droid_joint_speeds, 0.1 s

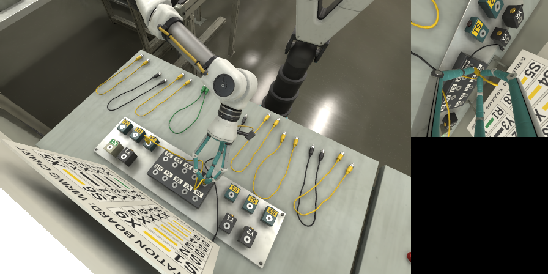R joints 88 45 -100 113 -140 68 -95, 627 -129 86, 68 0 -74, 73 -7 67, 15, tips 0 -22 199, 7 5 199, -9 6 199. Torso joints 404. Base. Camera 772 -46 688, -40 -22 -89, -45 89 -2

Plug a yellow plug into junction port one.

[-0.02, 0.00, 0.00, -0.01, -0.02, -0.01, 0.01, 1.00, 0.000, 0.000, 0.000, 0.000, 0.000, 0.000, 0.000, 0.000, 0.000, 0.000, 0.000, 0.000, 0.00]
